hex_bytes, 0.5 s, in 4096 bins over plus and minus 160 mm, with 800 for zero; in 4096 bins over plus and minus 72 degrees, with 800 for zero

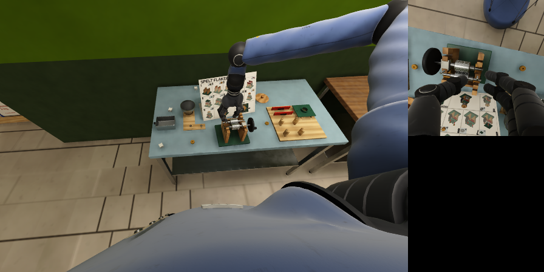R 148 677 571, 4 100 1, -97 4 -22, 35, tips 0 -29 177, 15 28 178, -15 28 178. Base. Camera 903, 0 84 54, 100 0 0

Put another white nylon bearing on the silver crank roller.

76FD667F68007FC766BA78007D880180081C801800824801800800800
